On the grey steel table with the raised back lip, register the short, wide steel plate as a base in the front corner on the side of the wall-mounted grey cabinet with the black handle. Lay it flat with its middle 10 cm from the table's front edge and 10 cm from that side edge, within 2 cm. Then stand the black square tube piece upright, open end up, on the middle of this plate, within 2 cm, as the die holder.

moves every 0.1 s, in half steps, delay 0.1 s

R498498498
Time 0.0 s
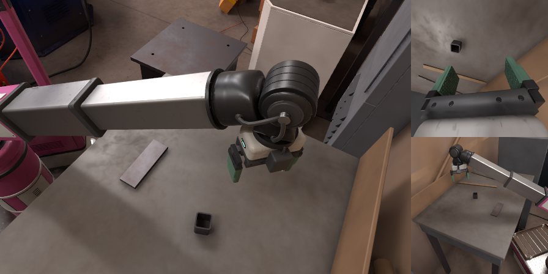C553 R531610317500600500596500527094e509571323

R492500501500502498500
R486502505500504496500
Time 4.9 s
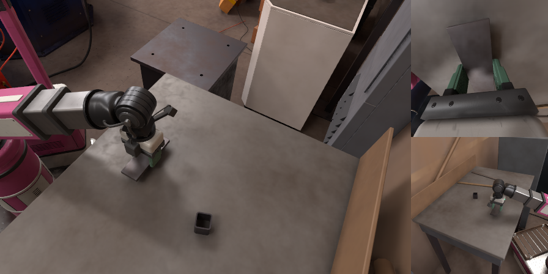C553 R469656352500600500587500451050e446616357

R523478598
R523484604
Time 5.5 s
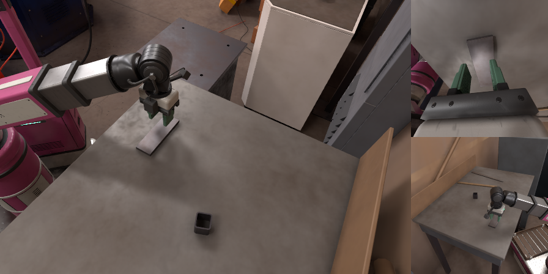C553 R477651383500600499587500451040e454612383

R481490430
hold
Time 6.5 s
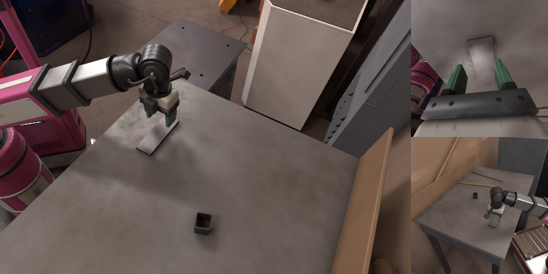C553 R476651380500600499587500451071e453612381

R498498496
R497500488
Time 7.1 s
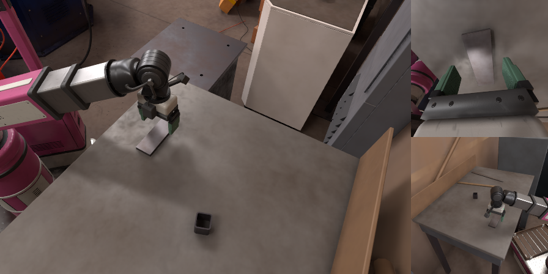C553 R475653375500600500587500450084e452613377

R495534484
R498530496
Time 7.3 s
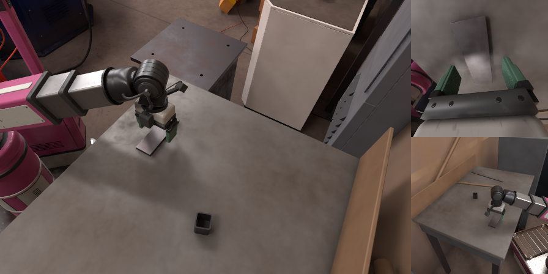C553 R474656371500600500587500450084e451616373

R498520500
R498508500
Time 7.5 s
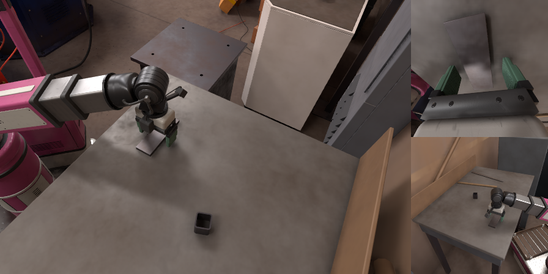C553 R474660371500600500587500450084e451619373

hold
R498498498
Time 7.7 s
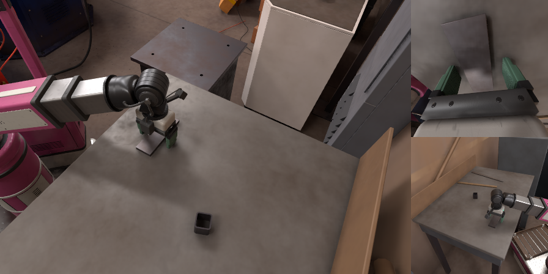C553 R474661371500600500587500450084e451621373

hold
R498498498500500500460
R498498498500500500460
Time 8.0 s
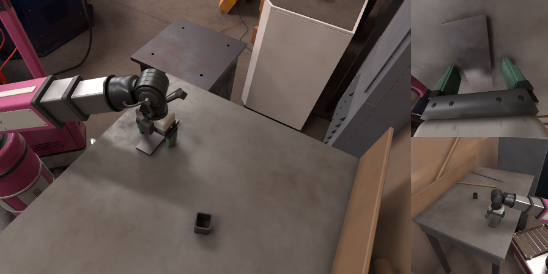C553 R474661371500600500587500450084e451621373

R498498498500500500460
R498498498500500500460
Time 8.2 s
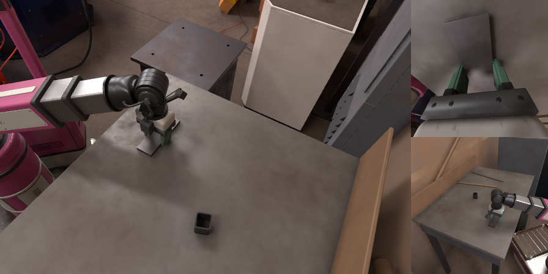C553 R474661371500600500587500450049e451621373

R498498500500500500490
R498498500500500500490
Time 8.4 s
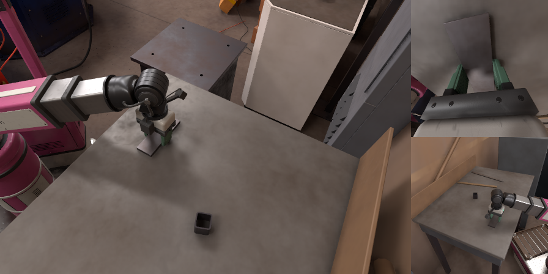C553 R474661371500600500587500450050e451621373

R498496500500500500490
R498488500
R500476504
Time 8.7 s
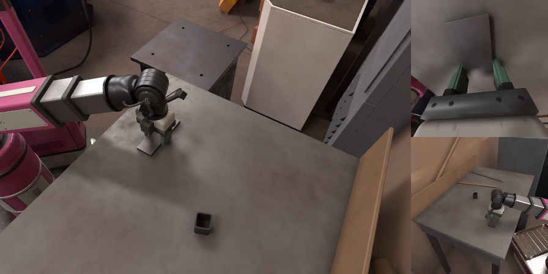C553 R474661371500600500587500450050e451621373

R503466520
R509464543
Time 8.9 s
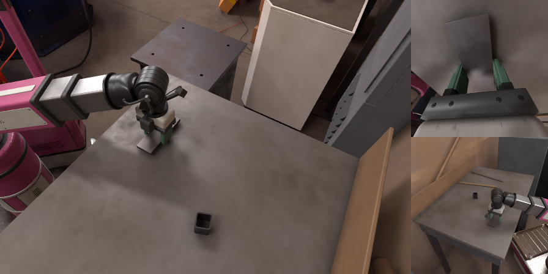C553 R474659372500600500587500450050e451619374

R516466565
R520474584
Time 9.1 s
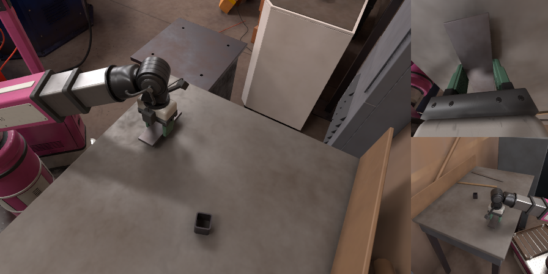C553 R476656377500600499587500450050e452616377

R522488594502500500500
R523498596
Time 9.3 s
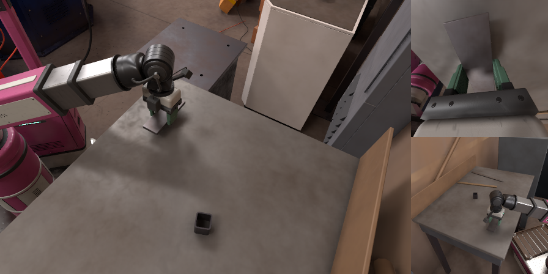C553 R478654387500600499587500450050e454614385

R522504586
R517508571
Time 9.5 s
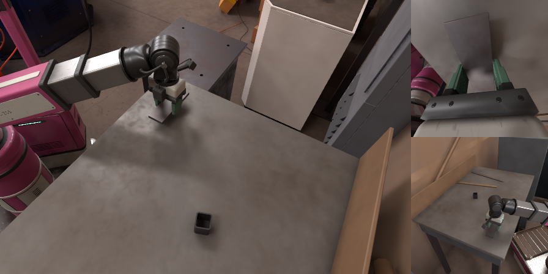C553 R481655397500600500587500450050e457614394

R511516549
R508520529
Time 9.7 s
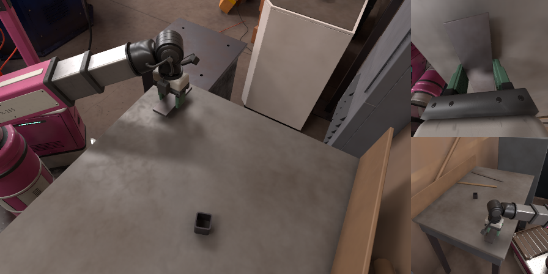C553 R483657404500600500587500450050e459616401

R503522512
R498518504
